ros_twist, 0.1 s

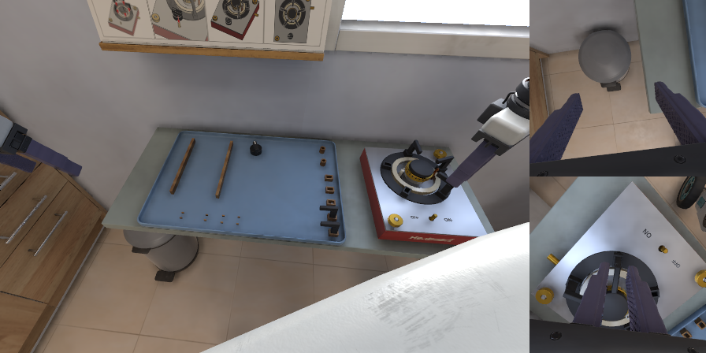R 284 -514 129, -1 0 -100, -19 98 0, 22. L 590 286 144, 28 -13 -95, -44 -90 0, 93. Base. Head -20 52. Camera 141 -26 516, 58 -21 -79, -34 -94 0

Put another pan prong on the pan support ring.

right_twist: {linear: {x: 0.003, y: 0.001, z: 0.012}, angular: {x: 0.00, y: 0.00, z: 0.00}}
right_gripper: {position: 0.022}
left_twist: {linear: {x: 0.000, y: 0.000, z: 0.000}, angular: {x: 0.00, y: 0.00, z: 0.00}}
left_gripper: {position: 0.093}
cmd_vel: {linear: {x: 0.000, y: 0.000}, angular: {z: 0.00}}
head: {pan: 0.00, tilt: 0.00}
